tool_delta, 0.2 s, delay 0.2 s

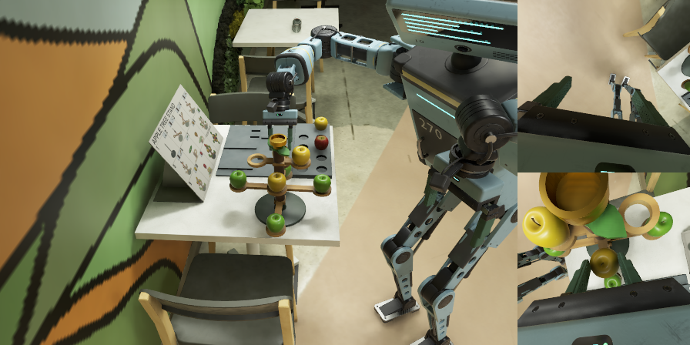R 29 798 1156, -3 89 -46, -99 2 11, 50. L 331 572 568, 0 100 0, -39 0 92, 110. Base. Camera 1749, -3 61 79, 100 5 0

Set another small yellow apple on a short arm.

R493500505502510502491 L500500500
